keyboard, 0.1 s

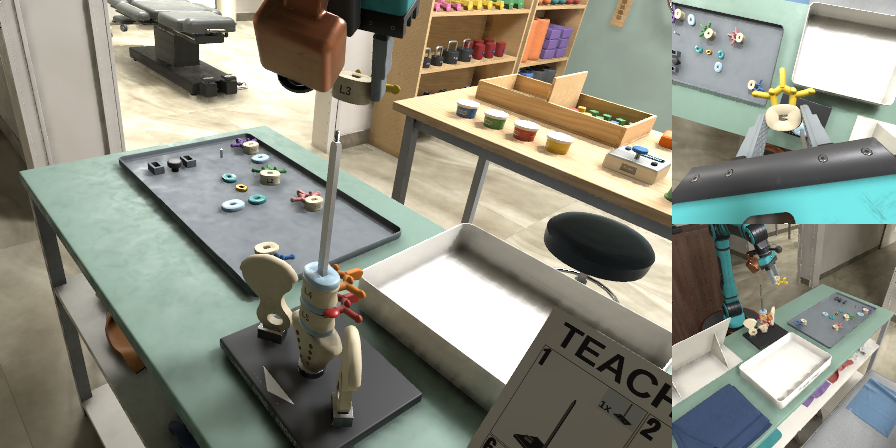R 33 139 524, 11 93 35, 92 3 -38, 45. Camera 1268, 5 52 85, 99 -10 0

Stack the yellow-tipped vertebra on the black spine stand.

> a4 s17 e4 x10
